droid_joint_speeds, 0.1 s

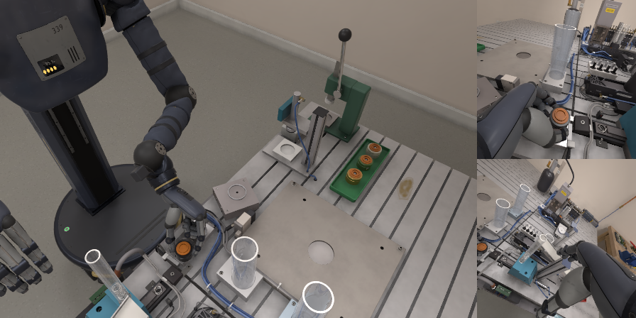R joints 74 57 -39 110 66 -101 38, 535 -304 295, 0 0 -100, 100 0 0, 96, tips 15 -12 123, 21 106 124, 4 106 125, -13 107 122, -28 104 102. L joints 35 4 -54 91 -8 -68 105, 600 -92 25, 35 -61 -71, -86 -50 0, 21, tips 15 -21 124, 15 -70 126, 6 -43 73, -10 -40 64, -22 -39 58. Torso joints 630. Camera 902 -278 722, -41 51 -76, 78 63 1

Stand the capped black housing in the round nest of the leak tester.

[0.00, 0.00, 0.00, 0.00, 0.00, 0.00, 0.00, 0.00, 0.000, 0.000, 0.000, 0.000, 0.000, 0.000, 0.000, 0.000, 0.000, 0.000, 0.000, 0.000, 0.000, 0.000, 0.000, 0.01, -0.01, 0.01, 0.00, 0.01, -0.02, -0.01, 0.94, 0.002, -0.018, -0.002, 0.003, 0.014, -0.001, -0.003, -0.001, -0.016, 0.000, 0.000, -0.016, 0.000, -0.010, -0.015, 0.000]
